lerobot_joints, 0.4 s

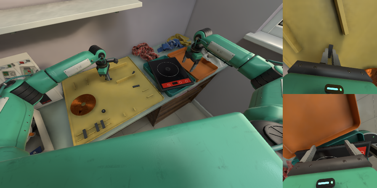R joints 68 61 -65 87 -101 94 108, 619 -470 885, 0 0 -100, -100 -7 0, 100. L joints 74 28 -80 82 -104 90 -48, 660 134 829, 0 -1 -100, -98 19 0, 13. Torso joints 583. Base. Camera 125 -15 1361, 54 -11 -83, -20 -98 0
{"right_j1.pos": 67.6, "right_j2.pos": 61.4, "right_j3.pos": -64.9, "right_j4.pos": 86.5, "right_j5.pos": -100.8, "right_j6.pos": 94.1, "right_j7.pos": 108.4, "right_grip.pos": 91, "left_j1.pos": 73.7, "left_j2.pos": 28.1, "left_j3.pos": -80.2, "left_j4.pos": 82.5, "left_j5.pos": -104.4, "left_j6.pos": 89.6, "left_j7.pos": -47.9, "left_grip.pos": 12, "t1.pos": 583.1, "forward.pos": 0.0, "left.pos": 0.0, "turn_left.pos": 0.0}

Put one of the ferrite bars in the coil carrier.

{"right_j1.pos": 67.6, "right_j2.pos": 61.4, "right_j3.pos": -64.9, "right_j4.pos": 86.7, "right_j5.pos": -100.8, "right_j6.pos": 94.1, "right_j7.pos": 108.6, "right_grip.pos": 91, "left_j1.pos": 76.2, "left_j2.pos": 32.9, "left_j3.pos": -78.3, "left_j4.pos": 89.1, "left_j5.pos": -101.5, "left_j6.pos": 93.4, "left_j7.pos": -45.4, "left_grip.pos": 0, "t1.pos": 583.0, "forward.pos": -0.1, "left.pos": 0.1, "turn_left.pos": 0.0}
